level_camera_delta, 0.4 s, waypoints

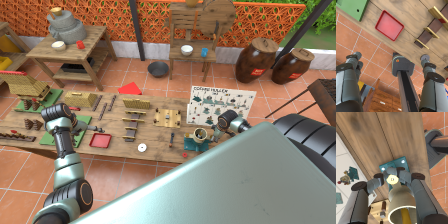R 288 789 311, 0 100 -1, -41 -1 -91, 4, tips 0 -14 144, 12 -3 139, -12 18 146. L -430 669 269, 0 100 0, 90 0 44, 126, tips 0 75 145, 12 -74 147, -12 -74 147. Base. Head -26 57. Camera 1680, 0 84 54, 100 0 0

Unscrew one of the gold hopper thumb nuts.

R497499499501481501496t500521490i500499500m500476490 L500500500500500500500 B500500500
